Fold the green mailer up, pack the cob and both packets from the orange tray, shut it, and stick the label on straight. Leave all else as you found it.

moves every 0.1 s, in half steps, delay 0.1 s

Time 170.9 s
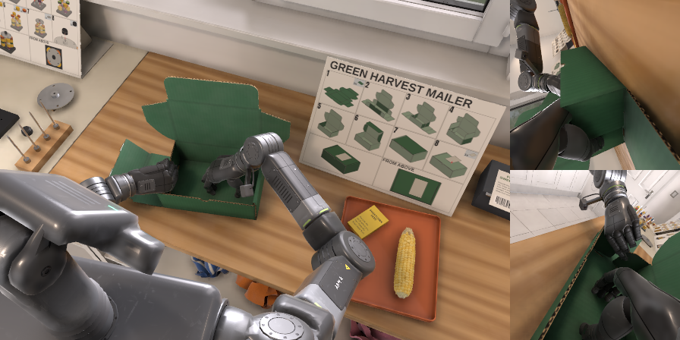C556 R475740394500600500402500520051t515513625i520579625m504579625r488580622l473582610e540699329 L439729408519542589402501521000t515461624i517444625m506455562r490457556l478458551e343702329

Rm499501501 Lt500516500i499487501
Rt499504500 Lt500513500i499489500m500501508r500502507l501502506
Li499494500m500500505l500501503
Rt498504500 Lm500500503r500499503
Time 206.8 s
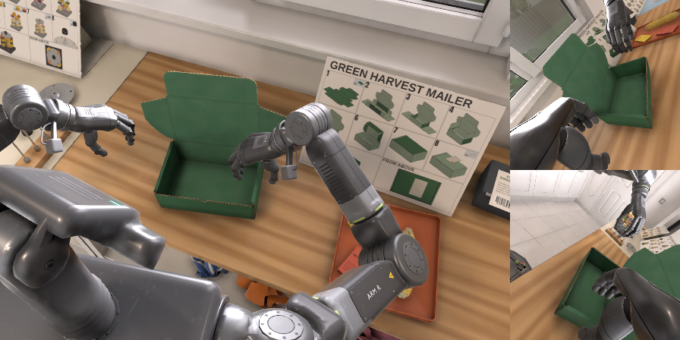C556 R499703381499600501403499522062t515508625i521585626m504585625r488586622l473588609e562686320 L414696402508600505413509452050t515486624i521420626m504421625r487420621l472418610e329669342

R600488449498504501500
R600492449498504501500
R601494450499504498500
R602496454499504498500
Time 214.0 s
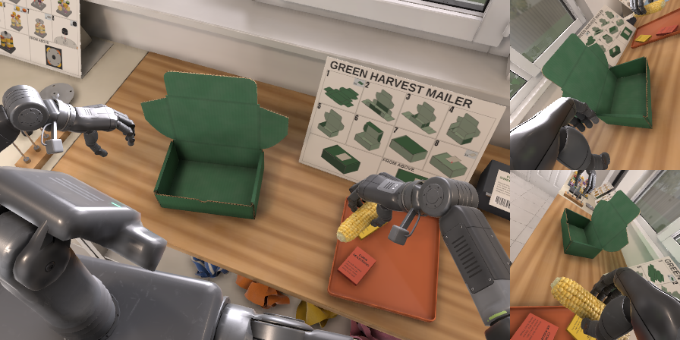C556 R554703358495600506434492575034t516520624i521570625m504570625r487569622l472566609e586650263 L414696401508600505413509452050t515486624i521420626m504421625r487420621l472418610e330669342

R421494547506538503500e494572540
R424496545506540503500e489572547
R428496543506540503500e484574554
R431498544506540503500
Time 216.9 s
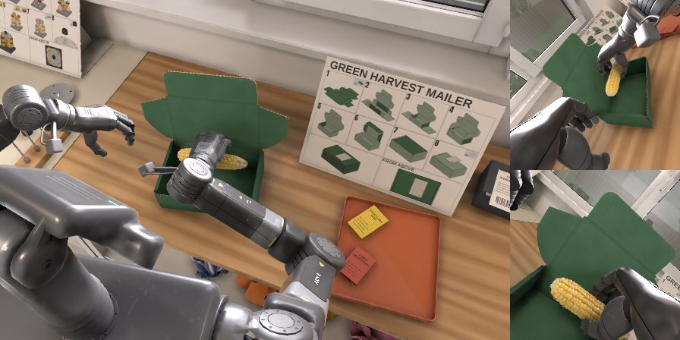C556 R468710402505594534515466593034t515520625i521569625m504569625r487569622l472566609e527705330 L413696402508600505413509452050t515486624i521420626m504421625r487420621l472418610e330669342

R504562525471502504500
R505582531466502505500i500488497m500494497r501496499
R504580529472500504500
R506566520483500502500e494502501
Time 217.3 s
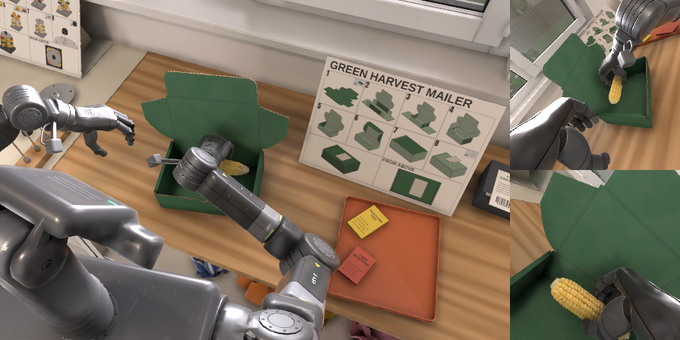C556 R468722405503598518516482597034t515520625i521569625m504569625r487569622l472566609e524705330 L413696402508600505413509452050t515486624i521420626m504421625r487420621l472418610e330669342

R505552509490500503500 L503496496
R504538503
R504528498
R503516496
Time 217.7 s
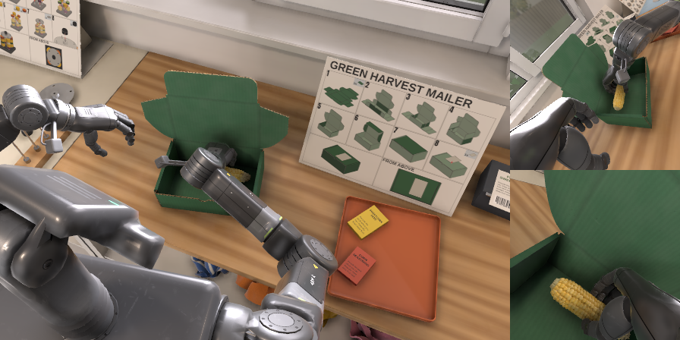C556 R469734408501600509516491598034t515520625i521569625m504569625r488569622l472566609e523706329 L414696402508600505413509452050t515486624i521420626m504421625r487420621l472418610e330669342

hold
R501500497
hold
Rt501517496i499491498m500496499r500497499
R500502496t500506499i500497499m500499499r500499500
R500496491t500499500i500501500m500501500r500501500l500501500
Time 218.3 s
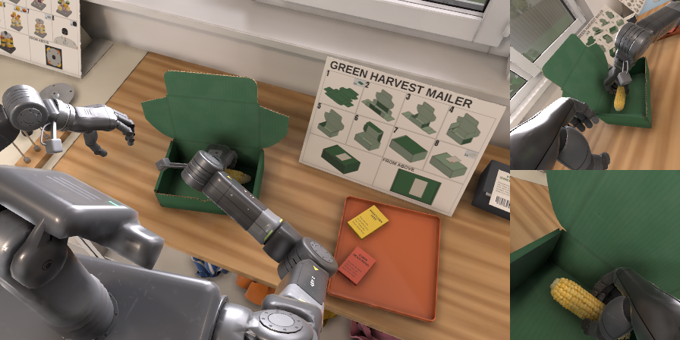C556 R469736408501600509516491598034t515520625i521569625m504569624r488569622l472566609e523707328 L413696402508600505413509452050t515486624i521420626m504421625r487420621l472418610e330669342

R498474483502500499500t500499500i500501500m500501500r500501500l500502500
R496444480506500499500t500498500i500502500m500502500r500502500l500503500
R496414475517500498500t500498500i500502500m500503500r500503500l500503500
R497402470528500496500t500496500i500506500m500505500r500508500l500511500e514488509
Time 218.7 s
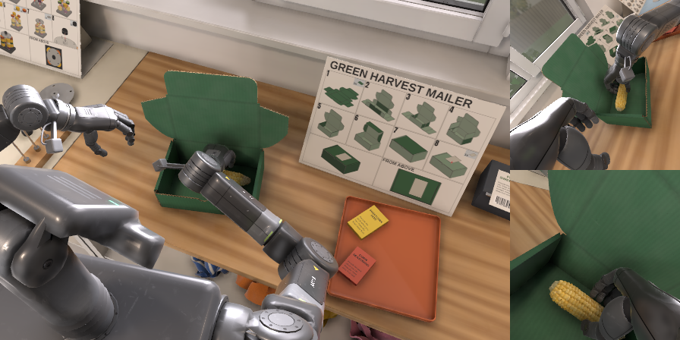C556 R468733406501599510516490598037t515518625i521571626m504571624r488570622l473567609e523707328 L413696402508600504413509452050t515486624i521420626m504421625r487420621l472418610e330669342

R500404466531500495500t500498500m500505501l500511500e517488507
R510412467529498496500e520488503
R546432471512494498500e546488493
R583456473497492499500t500501500e575484480
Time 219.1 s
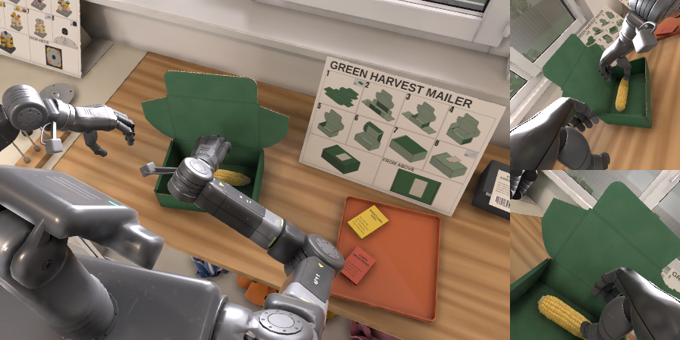C556 R468711400505595531515468594046t515516625i521577626m504577625r488578622l473579609e527705329 L413696402508600505413509452050t515486624i521420626m504421625r487420621l472418610e330669342

R606472477489490501500e591480467
R608480481488486502500e595478458
R610484481488486502500e596474451
R609486480487486500500e593468445
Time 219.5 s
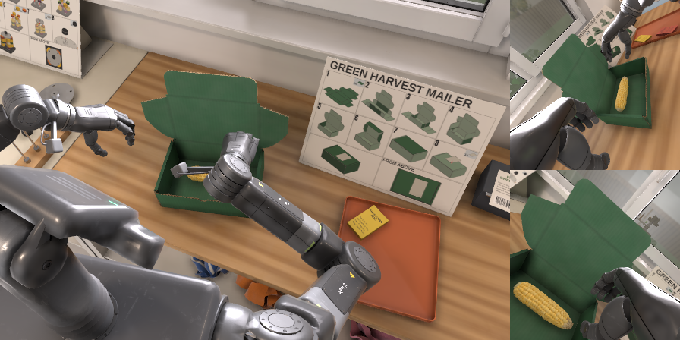C556 R487705395502596527508473596046t515516624i521577626m504577625r488578622l473580609e545701322 L414696402508600505413509452050t515486624i521420626m504421625r487420621l472418610e330669342

R608490481488486499500e588462436
R609494480488484499500
R609496475488480499500
R609496471490478499500
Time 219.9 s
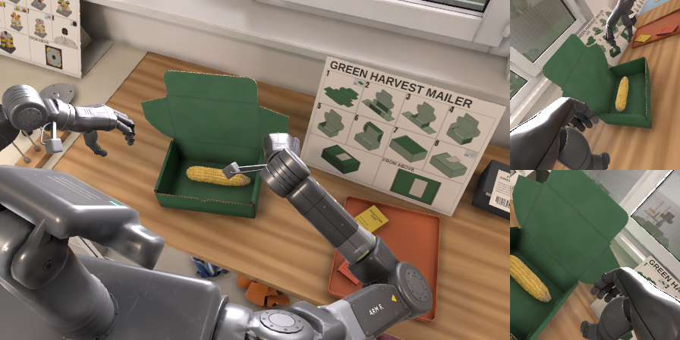C556 R507703390500598520499480598046t515516624i521577626m504577625r488578622l473580609e564693308 L413696402508600505413509452050t515486624i521420626m504421625r487420621l472418610e329669342

R606500465492474498500
R601504464492472498500
R605508464490470499500
R605510464490470499500
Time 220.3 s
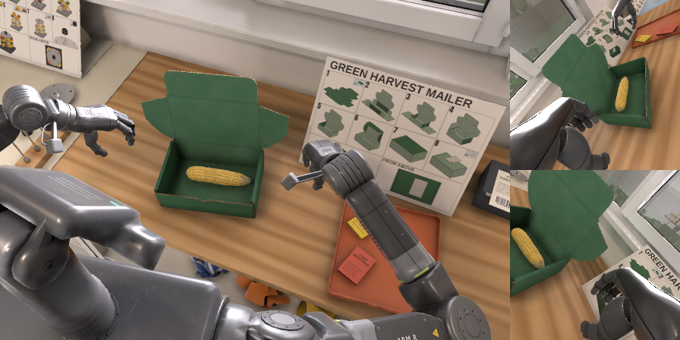C556 R530703383499599512481487597046t515516624i521577626m504577625r488578622l473580609e578681290 L414696402508600505413509452050t515486624i521420626m504421625r487420621l472418610e330669342

R607512463492468498500
R602516461492466498500
R591530462494468497500
R573550467495474498500
